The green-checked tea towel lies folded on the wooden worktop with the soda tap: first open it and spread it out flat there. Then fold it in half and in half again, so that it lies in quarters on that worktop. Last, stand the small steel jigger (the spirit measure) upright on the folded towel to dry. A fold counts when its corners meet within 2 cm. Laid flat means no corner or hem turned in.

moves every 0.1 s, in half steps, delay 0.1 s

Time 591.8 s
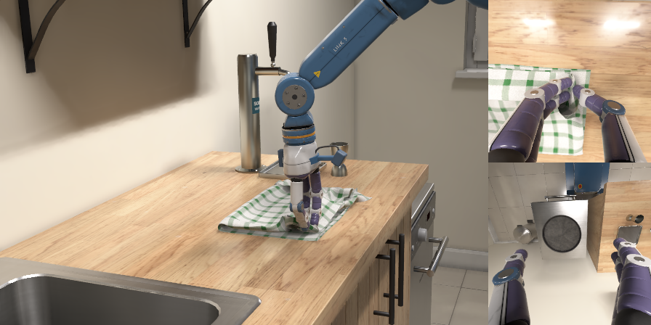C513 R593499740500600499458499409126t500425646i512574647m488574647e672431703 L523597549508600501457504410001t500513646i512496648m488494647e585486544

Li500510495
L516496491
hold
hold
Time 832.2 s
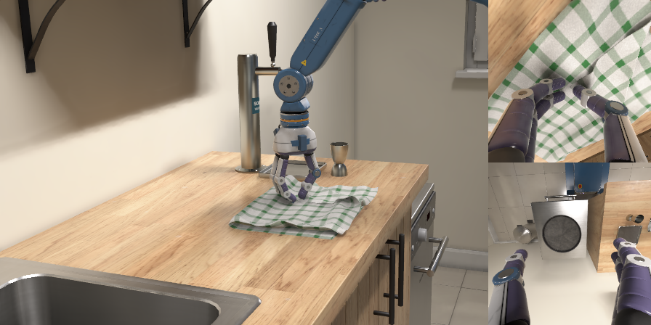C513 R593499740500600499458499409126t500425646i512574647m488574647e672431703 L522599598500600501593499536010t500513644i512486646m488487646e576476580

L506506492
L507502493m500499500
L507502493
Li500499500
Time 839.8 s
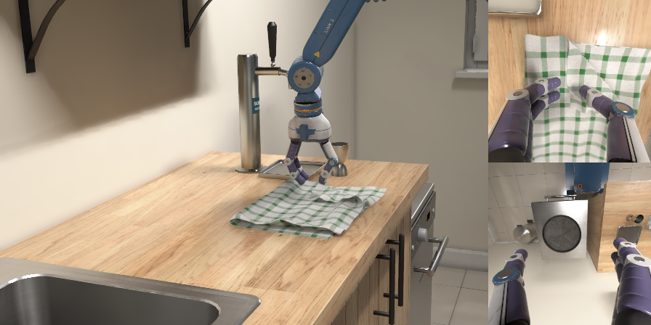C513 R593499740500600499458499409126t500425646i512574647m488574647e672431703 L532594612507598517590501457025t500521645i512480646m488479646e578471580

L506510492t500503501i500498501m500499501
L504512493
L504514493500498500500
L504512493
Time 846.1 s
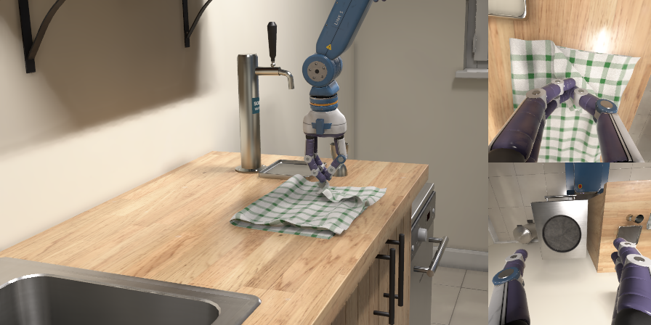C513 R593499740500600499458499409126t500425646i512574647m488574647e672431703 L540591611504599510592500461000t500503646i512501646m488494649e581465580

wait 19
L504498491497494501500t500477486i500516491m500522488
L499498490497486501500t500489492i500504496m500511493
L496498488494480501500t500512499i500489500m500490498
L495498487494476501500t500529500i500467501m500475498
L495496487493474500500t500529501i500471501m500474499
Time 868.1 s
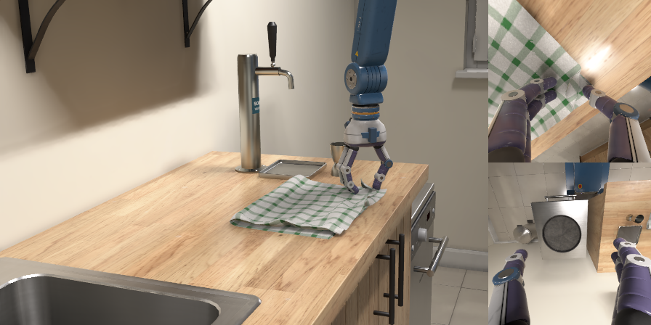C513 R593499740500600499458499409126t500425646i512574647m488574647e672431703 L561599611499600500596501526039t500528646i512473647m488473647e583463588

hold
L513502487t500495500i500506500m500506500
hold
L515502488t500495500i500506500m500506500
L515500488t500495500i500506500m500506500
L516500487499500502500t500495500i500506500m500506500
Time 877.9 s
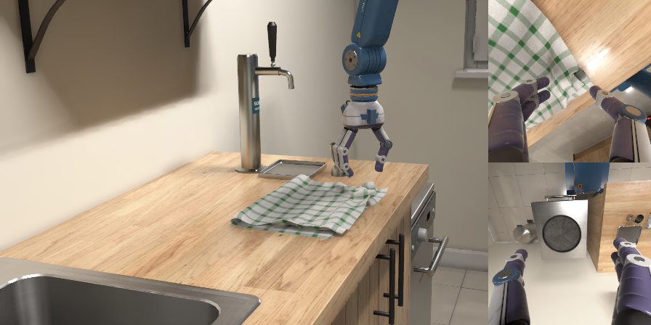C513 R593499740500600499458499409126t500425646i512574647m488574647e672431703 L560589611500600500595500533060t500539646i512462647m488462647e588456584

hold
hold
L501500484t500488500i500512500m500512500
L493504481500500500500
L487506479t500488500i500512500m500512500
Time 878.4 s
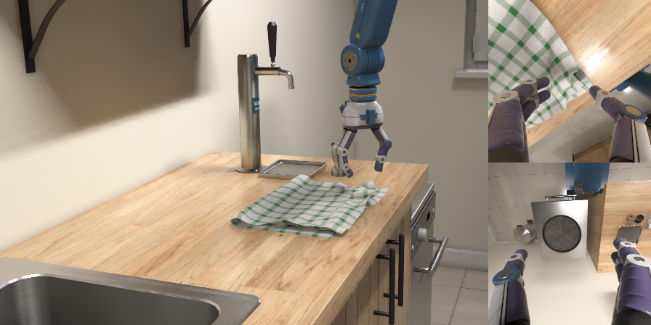C513 R593499740500600499458499409126t500425646i512574647m488574647e672431703 L559589611500600500594500533057t500537646i512464647m488464647e587456583

L483506479499500497500t500491500i500508500m500508500
L481506478t500493498i500506499m500505499
L483506479t500495500i500505500m500504500
L483506479500500500500t500496499i500504499m500503499
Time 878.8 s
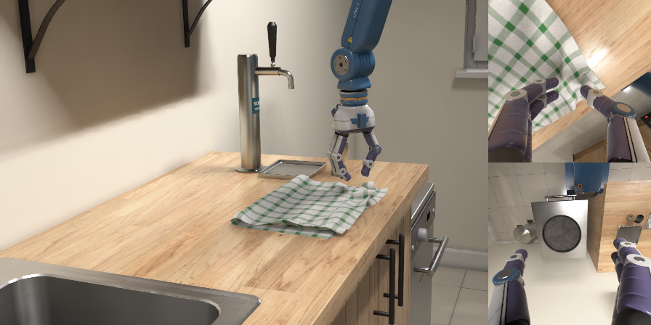C513 R593499740500600499458499409126t500425646i512574647m488574647e672431703 L554590608502600501595498532030t500524645i512476647m488476647e585459579

L485506480501500498500t500488496i500509497m500509497
L488508482t500498500i500503500m500502500
L495510487t500493498i500507499m500506499
L501512488t500502502i500499501m500498501
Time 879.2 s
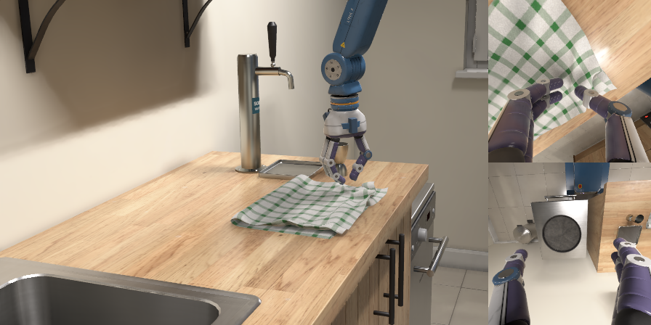C513 R593499740500600499458499409126t500425646i512574647m488574647e672431703 L550592606503600502595496532015t500515643i512483645m488483645e583463577

L507510490t500504502i500498501m500499501
L508510491i500496501
L508512491
L507512490
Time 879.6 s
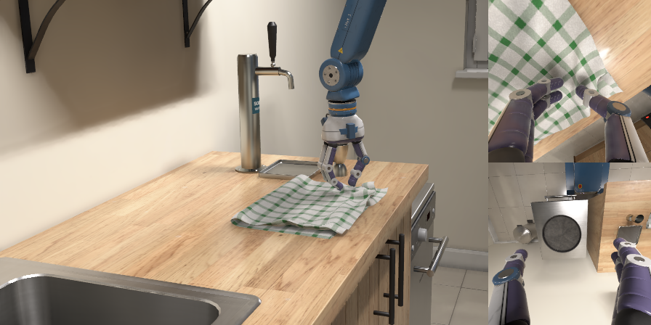C513 R593499740500600499458499409126t500425646i512574647m488574647e672431703 L549595606503600502595496532020t500518645i512482646m488481646e582465578

L507512490
L507512490
L508512491
L508508491
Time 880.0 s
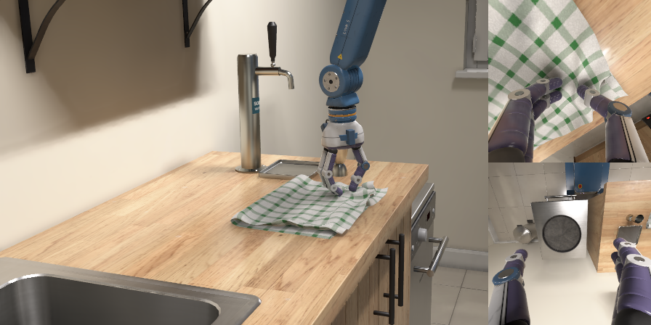C513 R593499740500600499458499409126t500425646i512574647m488574647e672431703 L549598606503600502595496532021t500520646i512481646m488481646e580467580

L507506490
hold
hold
Lm500499501
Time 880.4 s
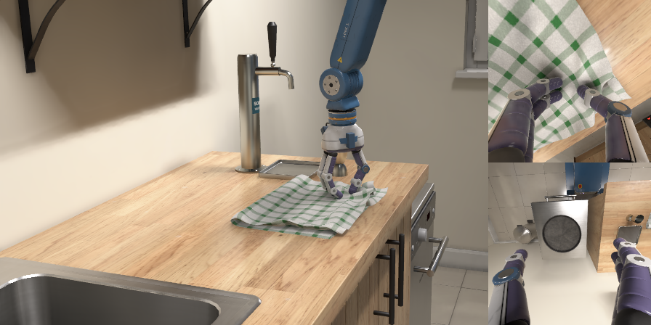C513 R594499740500600499458499409126t500425646i512574647m488574647e672431703 L549600606503600502595497532021t500520646i512482646m488482646e580468581

Li500499501
Lt500511500
Lt500517501
Lt500517501
Lt500517500
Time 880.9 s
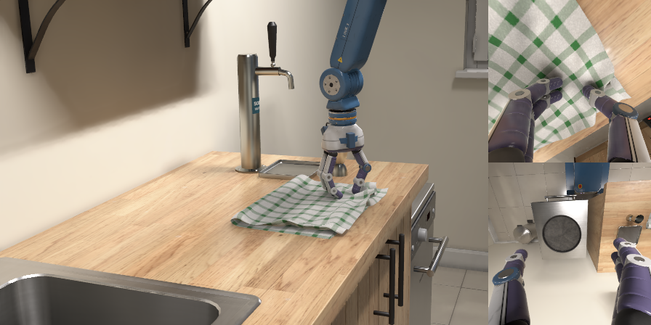C513 R594499740500600499458499409126t500425646i512574647m488574647e672431703 L549600606503600502595497532032t500531646i512482646m488482646e580468581

Lt500512499
hold
hold
hold
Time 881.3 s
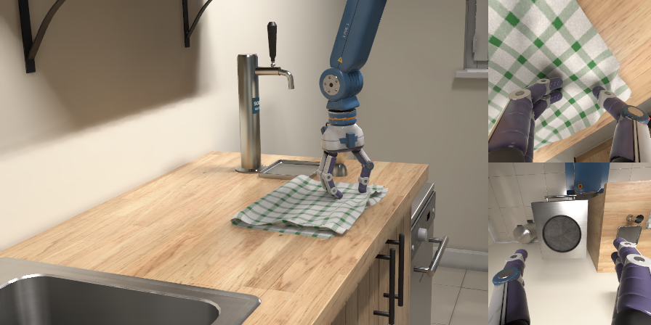C513 R594499740500600499458499409126t500425646i512574647m488574647e672431703 L549600606503600502595497532046t500545646i512482646m488482646e580468581

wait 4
Lt500510500
Lt500508501
Lt500507501
Lt500506501
Lt500506501
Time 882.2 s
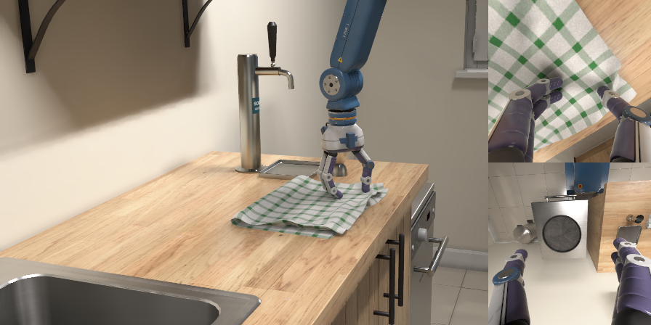C513 R594499740500600499458499409126t500425646i512574647m488574647e672431703 L549600606503600502595497532053t500552646i512482646m488482646e580468581

Lt500507500
Lt500508500
Lt500508499
Lt500507499
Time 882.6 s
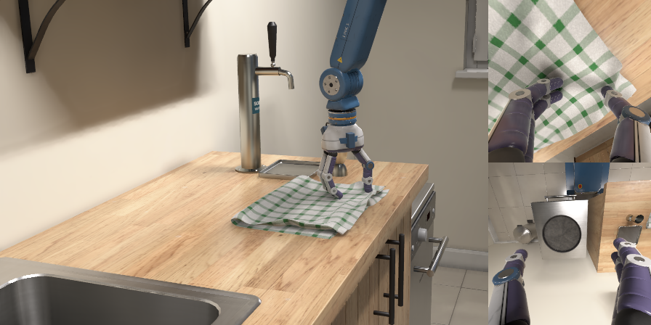C513 R594499740500600499458499409126t500425646i512574647m488574647e672431703 L549600606503600502595497532060t500560647i512482646m488482646e580468581

Lt500507499
Lt500506499
Lt500506500
Lt500506499
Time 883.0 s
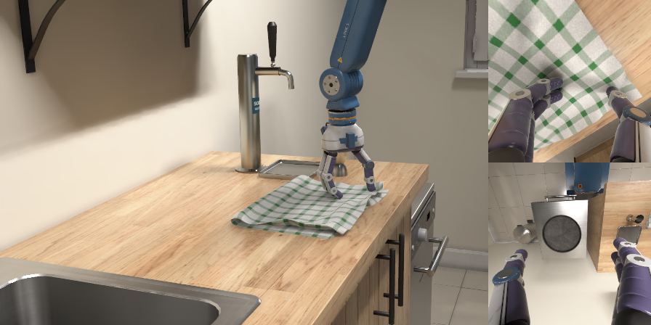C513 R594499740500600499458499409126t500425646i512574647m488574647e672431703 L549600606503600502595497532069t500568646i512482646m488482646e580468581

Lt500506499
hold
Lt500503499
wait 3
Lt500504499
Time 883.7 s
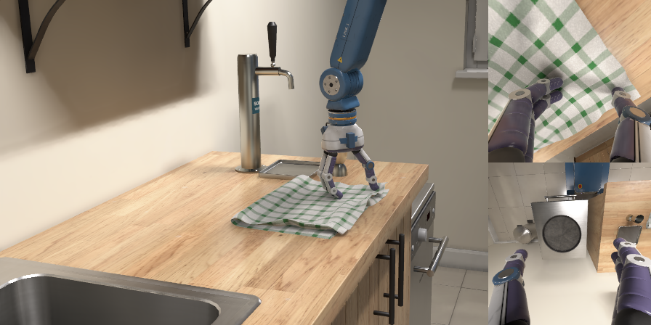C513 R594499740500600499458499409126t500425646i512574647m488574647e672431703 L549600606503600502595497532076t500575645i512482646m488482646e580468581

Lt500507498
Lt500507498
Lt500508496
Lt500509495
Lt500509495
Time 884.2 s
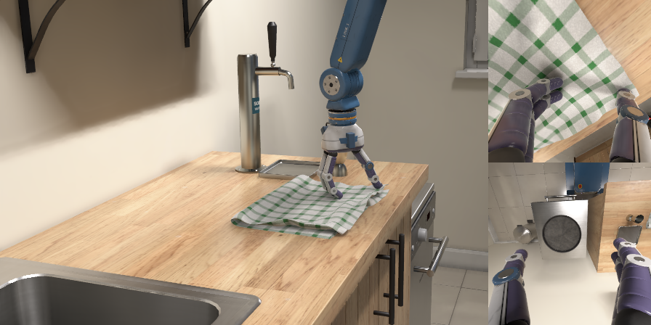C513 R594499740500600499458499409126t500425646i512574647m488574647e672431703 L549600606503600502595497532085t500584642i512482646m488482646e580468581

hold
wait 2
L509498490
L509492490
L509484490
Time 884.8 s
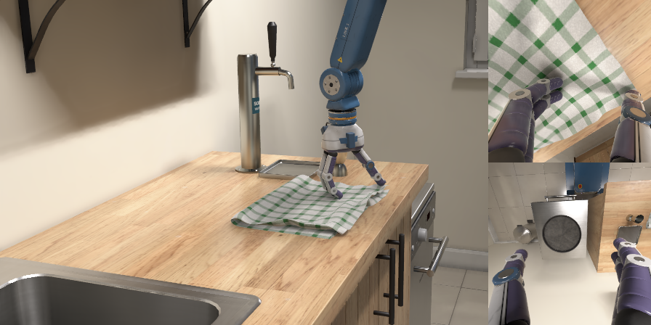C513 R594499740500600499458499409126t500425646i512574647m488574647e672431703 L549600606503600502595497532092t500591637i512482646m488482646e580468581

L508480491498500499500
L513478492497504501500
L518480495496508502500
L524482500495516504500
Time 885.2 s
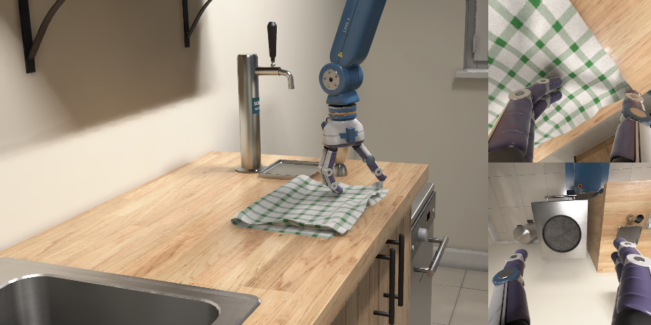C513 R593499740500600499458499409126t500425646i512574647m488574647e672431703 L549597606503600501595497531093t500591637i512481647m488481647e581465580

L529484503492522504500
L533486505491526506500
L533488505491528506500
L534488506494528506500
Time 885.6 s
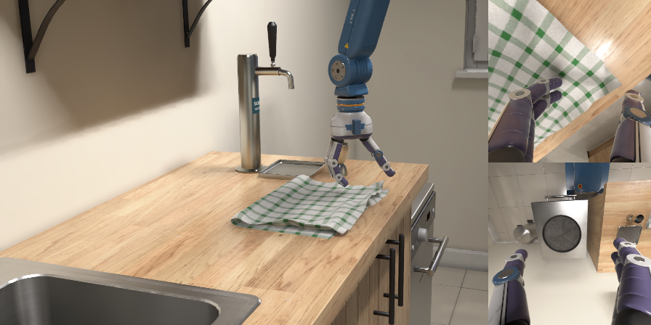C513 R593499740500600499458499409126t500425646i512574647m488574647e672431703 L553593609500600497599501517093t500591637i512481647m488481647e584461585

L534488504494526506500
L534488504493526507500
L534490504491526506500
L529492503494524506500
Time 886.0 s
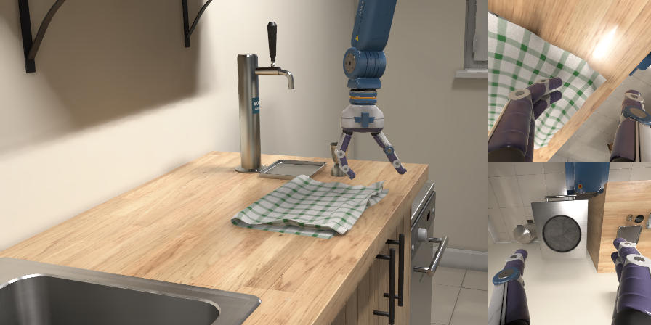C513 R593499740500600499458499409126t500425646i512574647m488574647e672431703 L559591612494600493600505497093t500591637i512481647m488481647e588456595

L523496501495520504500
L516500494
hold
L506504487502500501500
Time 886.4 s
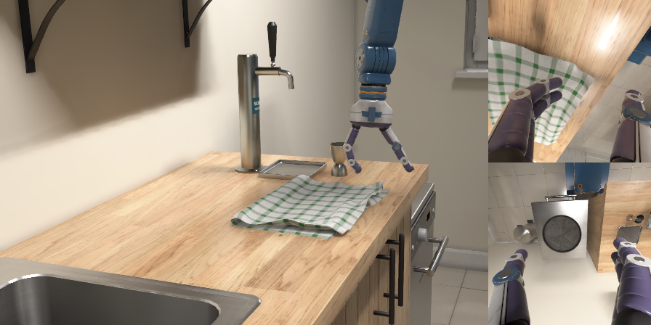C513 R593499740500600499458499409126t500425646i512574647m488574647e672431703 L563589615491599489598507483093t500591637i512481647m488481647e592453604

hold
hold
Lt500486507i500481500m500481500
Lt500472509
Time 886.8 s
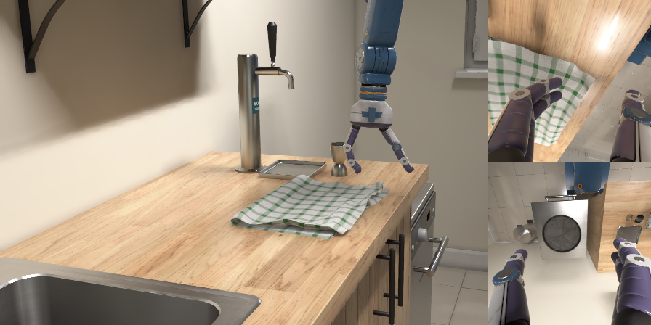C513 R593499740500600499458499409126t500425646i512574647m488574647e672431703 L562589614491599490598508483093t500591637i512481647m488481647e592453604

Lt500474507
Lt500482502
Lt500481500
Lt500480500
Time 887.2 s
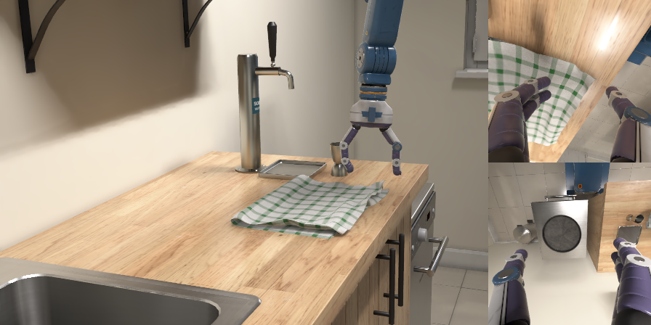C513 R593499740500600499458499409126t500425646i512574647m488574647e672431703 L563589614491599490598508483084t500564646i512463647m488463647e592453604

Lt500481500
Lt500496500i500501500m500502500
Lt500493500i500507499m500508499
Li500500499m500500499
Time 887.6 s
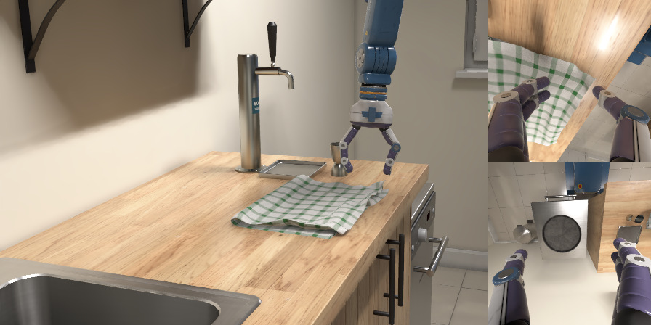C513 R593499740500600499458499409126t500425646i512574647m488574647e672431703 L563589614491599490598508483065t500544646i512462647m488462647e592453604

Lt500496500i500498500m500498500
Lt500498499i500496500
hold
hold
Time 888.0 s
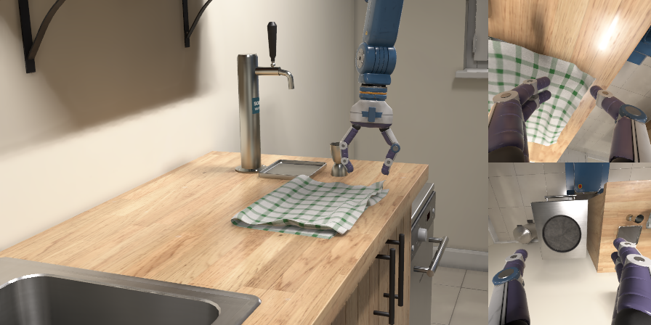C513 R593499740500600499458499409126t500425646i512574647m488574647e672431703 L563589614491599490598508483060t500540646i512462647m488463647e592453604

L509502487499510502500
L508504484499522502500
L510504482497530501500
L512506482497536501500
